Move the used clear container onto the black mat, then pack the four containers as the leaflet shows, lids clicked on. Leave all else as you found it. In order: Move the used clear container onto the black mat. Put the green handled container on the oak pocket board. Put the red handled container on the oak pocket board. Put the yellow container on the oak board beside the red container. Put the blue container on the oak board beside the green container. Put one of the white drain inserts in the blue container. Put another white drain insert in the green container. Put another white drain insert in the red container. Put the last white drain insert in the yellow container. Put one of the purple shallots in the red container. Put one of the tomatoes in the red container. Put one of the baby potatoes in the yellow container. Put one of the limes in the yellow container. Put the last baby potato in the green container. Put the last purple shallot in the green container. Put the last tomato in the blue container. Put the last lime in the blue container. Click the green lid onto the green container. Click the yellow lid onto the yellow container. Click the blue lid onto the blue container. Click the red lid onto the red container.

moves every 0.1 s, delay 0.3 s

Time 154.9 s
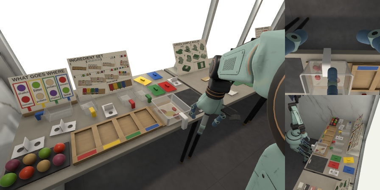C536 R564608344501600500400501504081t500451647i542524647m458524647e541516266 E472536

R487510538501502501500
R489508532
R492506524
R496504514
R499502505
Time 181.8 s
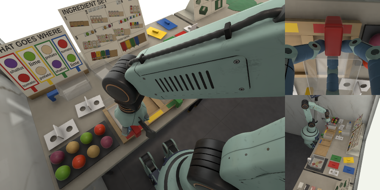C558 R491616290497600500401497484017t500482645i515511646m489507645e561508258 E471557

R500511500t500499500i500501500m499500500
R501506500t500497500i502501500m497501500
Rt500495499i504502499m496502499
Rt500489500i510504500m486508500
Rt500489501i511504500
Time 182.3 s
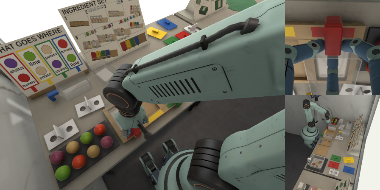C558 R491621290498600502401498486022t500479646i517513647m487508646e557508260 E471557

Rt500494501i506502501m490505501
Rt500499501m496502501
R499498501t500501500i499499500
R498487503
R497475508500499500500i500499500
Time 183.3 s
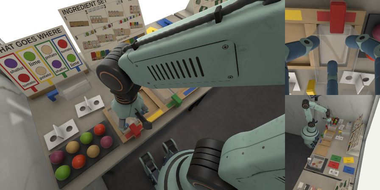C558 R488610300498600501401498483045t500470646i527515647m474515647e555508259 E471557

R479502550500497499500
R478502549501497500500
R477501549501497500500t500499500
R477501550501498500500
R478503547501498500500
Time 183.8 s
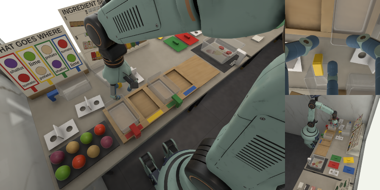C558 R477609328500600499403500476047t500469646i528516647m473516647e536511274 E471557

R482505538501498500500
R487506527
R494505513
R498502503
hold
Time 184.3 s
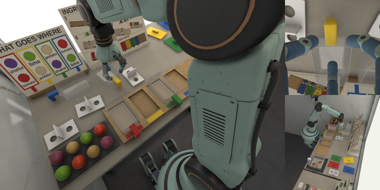C558 R467610350500600499404500473048t500468646i528516647m473516647e522519289 E471557

hold
R500508499500499500500i499499500m501499500
R500517499t500504499i494497498m506497498
R500521500t500501500i499500500m501499500
R500521500t500505499i494496498m506496498
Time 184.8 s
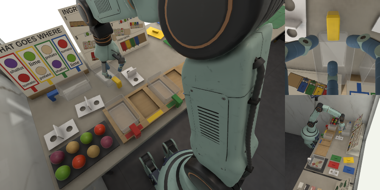C558 R467612351500600500404500472048t500468646i528516647m473516647e521519290 E471557

R500519499t500503501i498498501m502498501
R500516499t500504501i497498501m503498501
R501509499t500503501i498499501m503499501
Rt500505500i496498500m504498500
Rt500506500i495498500m505498500
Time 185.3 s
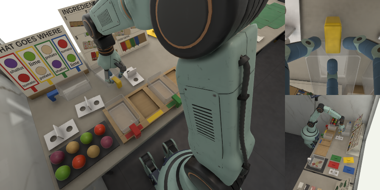C558 R467623351500600500404500472036t500473647i522513646m478512646e519522293 E471557

Rt500506500i496498500m504497500
Rt500506500i495497500m504497500
Rt500500499i500500499m505497500
Rt500508497i491495496m508496496
Rt500519490i477486486m521488486
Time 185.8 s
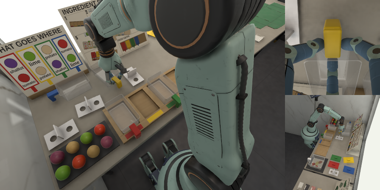C558 R467623351500600500404500472025t500479648i519511647m483510647e519521293 E471557

Rt500528484i467481476m530483476
Rt500522488i473483482m524486483
hold
hold
R500490500t500521489
R499479501
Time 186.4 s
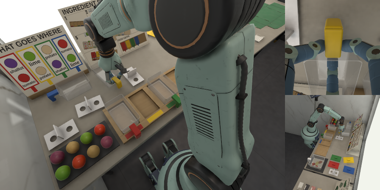C558 R467623350500600500404500472020t500482646i516511646m486508645e519522293 E471557

R499470501
R499465502i475482482
R499471501t500523487i472480479m527485481
R499479501t500526485i469478475m530483477
R500490500t500529483i466477472m532482474
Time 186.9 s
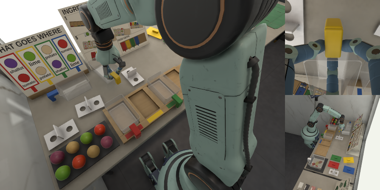C558 R467611351500600500404500472020t500482646i516511646m486508645e521519290 E471557

hold
Ri466477472
hold
R502500499
R510501492500501500500
R521501484501502500500i467476471
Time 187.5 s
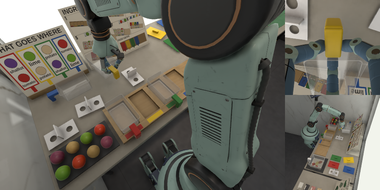C558 R466606351500600500404500472019t500482646i516511646m487508645e522519289 E471557

R532500476501504501500
R540501470500505501500
R542502467500505501500
R540502466500504500500
R538501465500503500500
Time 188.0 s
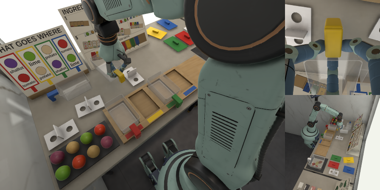C558 R477606343499600501403499476019t500482646i516511646m487508645e532512279 E471557

R537501464500504500500
R536500464
R534501464499502499500
R533506463499502499500i467475472m531483475
R531512465
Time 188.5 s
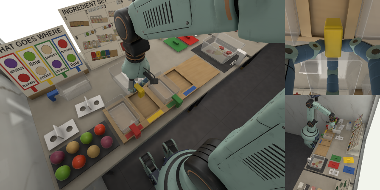C558 R499608324498600502401498484019t500482646i516511646m487508645e549508258 E471557

R521516475499501500500
R511517487
R503511496
hold
hold
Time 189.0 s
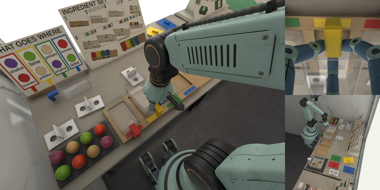C558 R513614307498600501401498487019t500482646i517510646m487508645e557509244 E471557

Ri467475471
R500501500
R500506501501501500500
R500511502501502500500t501522488i472481480m524486483
R500512501500502500500t500508497i490492495m509495496
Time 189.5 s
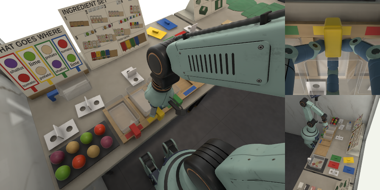C558 R514615306498600500401498487019t500482646i517510646m487508645e557508244 E471557

R500510500t500499500i501500500m499500500
R500506500t500497500i503501500m498502500
Rt500496499i504502499m496502499
Rt500490500i509505500m488507500
Rt500490500m489506501
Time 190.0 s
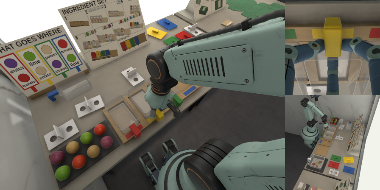C558 R514621306499600501401499489023t500480647i519511647m486509646e555508247 E471557

Rt500494500i505502500m492504501
Ri501500500
R500498500
R497487501500501500500
R491476502500503500500
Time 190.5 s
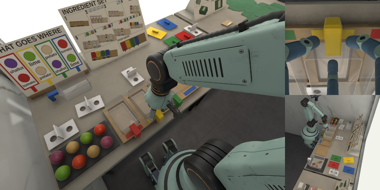C558 R514621306498600501401498489045t500469646i527516646m475515646e555508247 E471557

R476474506500509500500
R460478511500515499500
R451486514499518500500
R448493515499519501500m499501500
R448498514499519501500
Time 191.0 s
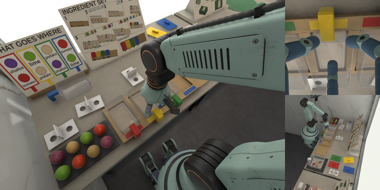C558 R506611309499600501400499499044t500470646i527515646m475515646e556508251 E471557

R447501514500520500500
R446501514500520501500
R445501513500520501500
R446502513500520501500
R447503514500521501500t500499500i501500500m499500500
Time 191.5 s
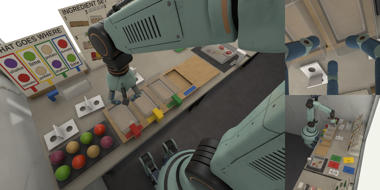C558 R478608316500600501406500535045t500470646i527515646m474516646e539510270 E471557

R447503513500522501500
R446502512500522501500
R446501512500522501500
R445501511500523501500
R445501511500524501500
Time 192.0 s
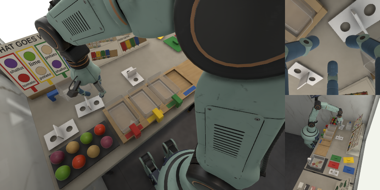C558 R448609323501600500427500569046t500469646i527515646m473516646e516518283 E471557

R446500510501524501500i500501500
R447501509501525501500
R449503507500524501500
R459506506500519501500
R472507505501513501500
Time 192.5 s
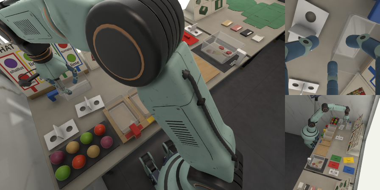C558 R418609329501600500465500594047t500469646i527516646m473516646e492536291 E471557

R486504503501506501500
hold
hold
hold
hold
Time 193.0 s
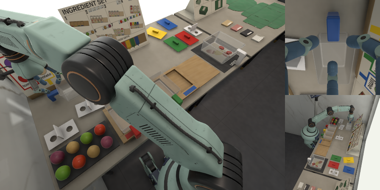C558 R402611331500600500490500599047t500469646i527516646m473516646e480550293 E471557

R500509501t500499500i500499500
R500517501500499500500t500503500i495497499m505497499
R500521500t500499500i500499500m501500500
R500521500500499500500t500505499i493496498m507496498
R500518500t500503501i497498501m503498501
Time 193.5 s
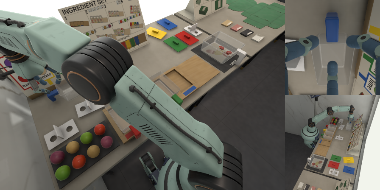C558 R402614331500600500489500599047t500468646i527516646m473516646e480550293 E471557

R500514500
R500508500t500503501i498499501m502499501
Rt500505500i496498500m504498500
Rt500506500i495497500m505497500
Rt500505500i495497500
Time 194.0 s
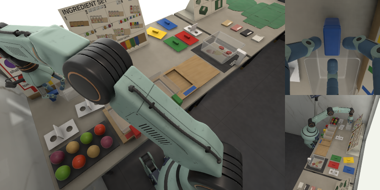C558 R402623331500600500488500599036t500473647i522513647m478513647e480551294 E471557

Rt500505500i495497500m504497500
Rt500500499i500500499m505497500
Rt500500499i500500499
Rt500511495i486492493m511494494
Rt500523490i473484484m522487485
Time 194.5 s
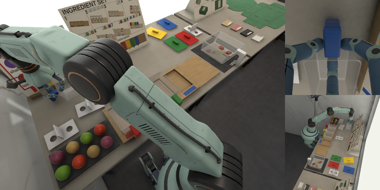C558 R402623331500600500488500599025t500478647i518511648m483510647e480551294 E471557

Rt500524488i471483481m524486482
Ri473483482
Rt500521489i474482482
R500498500i475481482m523487484
R500487500
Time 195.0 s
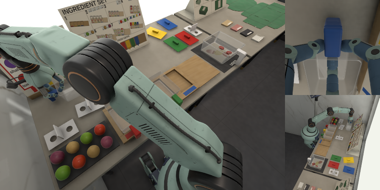C558 R402623331500600500488500599019t500481646i515511646m487508646e480551294 E471557

R500474501
R500462501
R499457500t500524487i472479479m526486480
R499463499t500527485i469477476m529484477
R500474499t500529482i467476471m532483473
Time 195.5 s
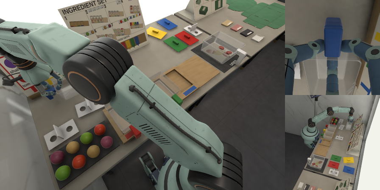C558 R402615332500600500488500599019t500481646i515511646m487507646e480551293 E471557

R501487500m531483474
Ri467475471
hold
R500500500
hold
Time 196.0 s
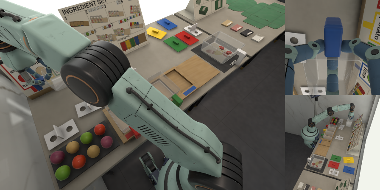C558 R402601331500600500488500599018t500481646i515511646m488507645e479552293 E471557

R502499501500499500500
R513499506500495500500
R526499511500490500500
R540499515500486500500i468474471
R550500518500483500500
R552499519500482500500
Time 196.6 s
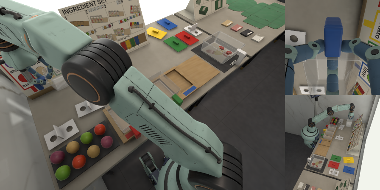C558 R406601333500600500483500598018t500481646i515511646m488507645e485546294 E471557

R550498519500482499500
R550497518500482499500
R550497517500482499500
R551498516500482499500
R552499514500482499500i467473471m530484476
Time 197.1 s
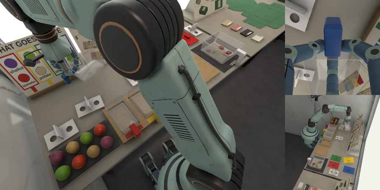C558 R433601343500600500452500587018t500481646i516510646m488507645e506528293 E471557

R553499511501483499500
R553499507501484499500
R554499504500484499500
R554498503500484499500
R556498500500484499500
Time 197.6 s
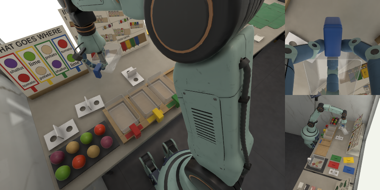C558 R462600351500600501425499566018t500481646i516510646m489507645e523518288 E471557

R555499496500485499500t501530482i467474471m528484477
R554500495500486499500
R553501495500487499500
R553501494500486499500
R553500492500486499500
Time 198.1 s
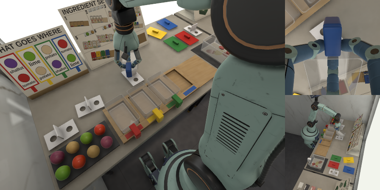C558 R492600350499600500409499541018t500481646i516510646m489507645e536511277 E471557

R553499492500487499500
R551498493500487499500t501529482i467473470m527485478
R552498494500487499500
R554498494501487499500
R554501493501487498500
